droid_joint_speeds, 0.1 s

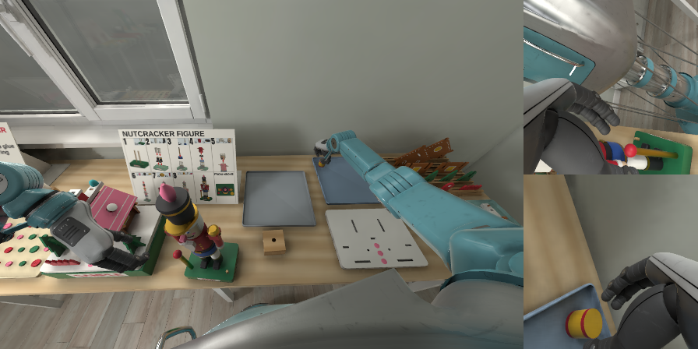R joints 50 31 -29 40 33 -41 -16, 626 -478 53, 4 -34 -94, 99 13 0, 48, tips 15 15 125, 24 78 126, 7 79 125. L joints 37 52 -29 117 109 -101 -96, 317 212 232, 15 -28 -95, 82 57 -4, 50, tips 15 -14 124, 24 -79 125, 7 -79 125. Torso joints 420. Base. Head -16 48. Camera 111 -22 624, 64 -18 -74, -28 -96 0

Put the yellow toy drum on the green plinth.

[0.12, -0.16, 0.00, -0.51, 0.11, 0.31, -0.26, 0.50, 0.000, 0.000, 0.000, 0.000, 0.000, 0.000, 0.000, 0.000, 0.000, 0.00, 0.00, 0.00, 0.00, 0.00, 0.00, 0.00, 0.47, 0.000, 0.000, 0.000, 0.000, 0.000, 0.000, 0.000, 0.000, 0.000, 0.000, 0.000, 0.000, 0.00, 0.00, 0.00]
